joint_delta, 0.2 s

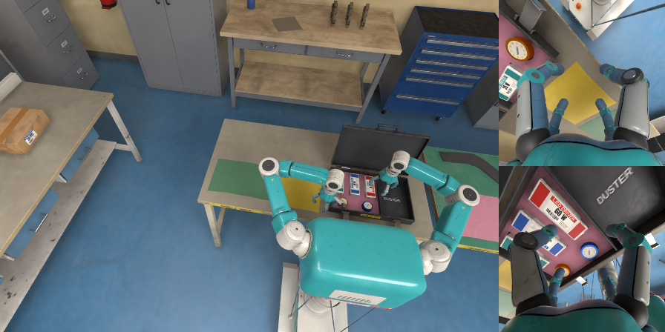R joints 86 53 -61 104 96 -99 -110, 450 -178 149, 0 1 -100, -100 0 0, 90, tips 0 -52 123, 52 0 123, 0 52 123, -52 0 123. L joints 87 45 -57 130 -79 99 -76, 303 114 150, 0 0 -100, -100 0 0, 71, tips 0 42 123, 42 0 123, 0 -42 123, -42 0 123. Torso joints 357. Base. Camera -385 385 1360, 57 8 -82, 15 -99 1

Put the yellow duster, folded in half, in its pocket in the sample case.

R500500500500500500500499t500500500i500500500m500500500r500500500 L500500500499500500500501t500500500i500500500m500499500r500500500 B488495555
